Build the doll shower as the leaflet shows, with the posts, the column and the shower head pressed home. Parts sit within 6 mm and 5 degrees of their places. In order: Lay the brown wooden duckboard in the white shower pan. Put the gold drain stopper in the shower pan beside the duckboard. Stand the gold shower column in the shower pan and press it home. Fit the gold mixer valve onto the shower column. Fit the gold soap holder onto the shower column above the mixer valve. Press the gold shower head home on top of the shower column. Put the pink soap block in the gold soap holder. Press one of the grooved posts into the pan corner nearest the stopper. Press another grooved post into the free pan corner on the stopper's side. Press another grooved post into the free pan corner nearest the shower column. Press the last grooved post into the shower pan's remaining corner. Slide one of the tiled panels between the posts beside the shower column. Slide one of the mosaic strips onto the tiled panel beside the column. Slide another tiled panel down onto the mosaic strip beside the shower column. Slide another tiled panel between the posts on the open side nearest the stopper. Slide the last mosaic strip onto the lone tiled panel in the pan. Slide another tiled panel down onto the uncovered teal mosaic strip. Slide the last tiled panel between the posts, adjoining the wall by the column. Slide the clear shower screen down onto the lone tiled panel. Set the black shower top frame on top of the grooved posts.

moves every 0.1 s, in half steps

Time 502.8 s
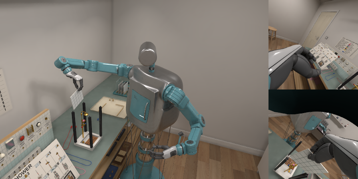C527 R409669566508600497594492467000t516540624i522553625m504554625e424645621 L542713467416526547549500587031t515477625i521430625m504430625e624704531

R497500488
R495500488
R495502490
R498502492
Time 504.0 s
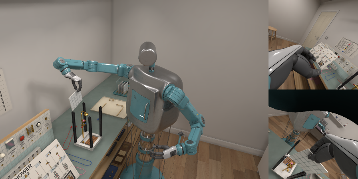C527 R408670563508600497594492466000t516540624i522553625m504554625e424644618 L542713467416526547549500587031t515477625i521430625m504430625e624704531

R500500500
R500502500
R500504502
R500506506
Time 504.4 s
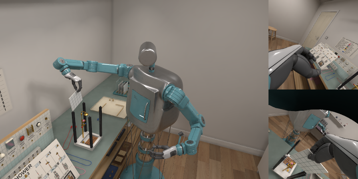C527 R408670563508600497594492466000t516540624i522553625m504554625e424645618 L542713467416526547549500587031t515477625i521430625m504430625e624704531

R502506508
R502506508
R502506508
R502506508
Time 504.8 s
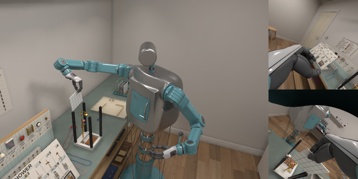C527 R409672565508600497594492466000t516540624i522553625m504554625e424646621 L542713467416526547549500587031t515477625i521430625m504430625e624704531

R502506508
R502506508
R502506506
R502506506
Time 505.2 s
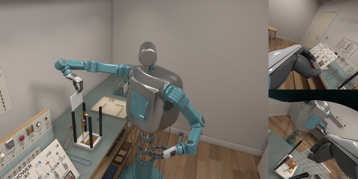C527 R409673566508600497594492466000t516540624i522553625m504554625e425646623 L542713467416526547549500587031t515477625i521430625m504430625e624704531

R502508506
R502508508
R502508508
R502508506
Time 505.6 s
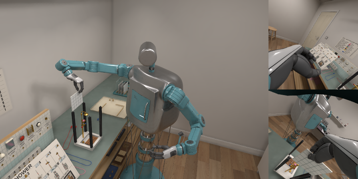C527 R410675568508600497594492466000t516540624i522553625m504554625e425647625 L542713467416526547549500587031t515477625i521430625m504430625e624704531

R502506506
R500506504
R500504502
hold
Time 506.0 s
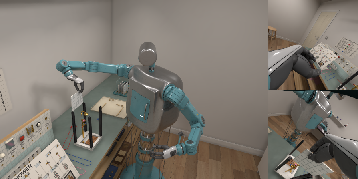C527 R410676568508600497594492466000t516540624i522553625m504554625e425648626 L542713467416526547549500587031t515477625i521430625m504430625e624704531

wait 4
Rt502521491i498484492m500493497
Rt504531484i497477488m500489495
Rt504532483i496477487m500489494
Rt504533483m501488494
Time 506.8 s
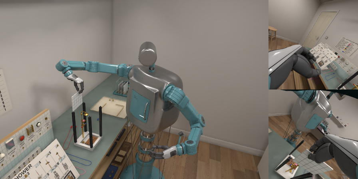C527 R410676568508600497594492466000t515540624i523552625m503554625e425648626 L542713467416526547549500587031t515477625i521430625m504430625e624704531

hold
Rt506532483i498477488
hold
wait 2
R498500502
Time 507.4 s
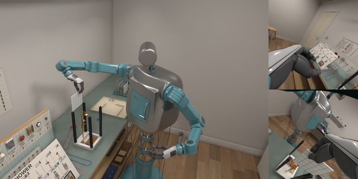C527 R410676568508600497594492466000t515541624i521552625m504554625e425648626 L542713467416526547549500587031t515477625i521430625m504430625e624704531

hold
R498498502
R498496500
R498492500
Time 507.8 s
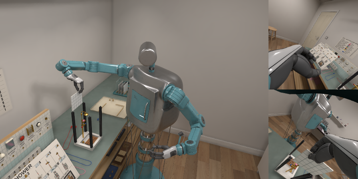C527 R410675569508600497594492466000t515541624i521552625m504554625e425648626 L542713467416526547549500587031t515477625i521430625m504430625e624704531

R500492500
R500494500
hold
hold
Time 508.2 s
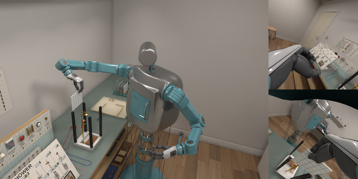C527 R410674569508600497594492466000t515541624i521552625m504554625e425647625 L542713467416526547549500587031t515477625i521430625m504430625e624704531

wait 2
R500500500498500502500
R500500500496500502500
R502500502494500502500
R502500502494500502500
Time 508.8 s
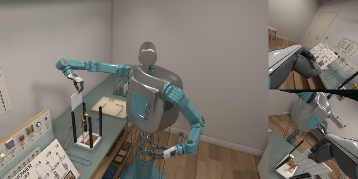C527 R410674569506600495594492467000t515541624i521552625m504554625e425648627 L542713467416526547549500587031t515477625i521430625m504430625e624704531

R500500502492500502500
R500500500492500502500
R500500502494500502500
R500498502496500500500
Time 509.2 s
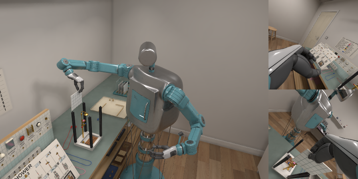C527 R410674569505599490594492467000t515541624i521552625m504554625e426648629 L542713467416526547549500587031t515477625i521430625m504430625e624704531

R500498500
R500500498498500500500
hold
hold
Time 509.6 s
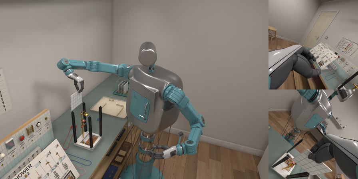C527 R410674569505599489594492467000t515541624i521552625m504554625e426648629 L542713467416526547549500587031t515477625i521430625m504430625e624704531

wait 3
R502498502502500500500
R502498502504500498500
R502498502504502498500
R502496502504504496500
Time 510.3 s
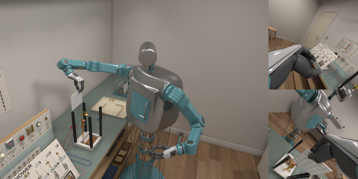C527 R410674569506599491594492466000t515541624i521552625m504554625e426648629 L542713467416526547549500587031t515477625i521430625m504430625e624704531

R502496504506504496500
R502496502506502496500
R502498502506502496500
R502502500506502498500
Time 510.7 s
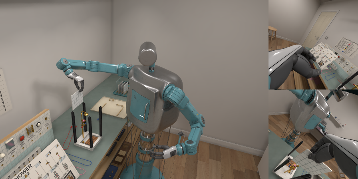C527 R410673570508599494593490464000t515541624i521552625m504554625e426648628 L542713467416526547549500587031t515477625i521430625m504430625e624704531

R502504500504502498500
R502506500
R500506498502500500500t507532483m500488493
R498504498
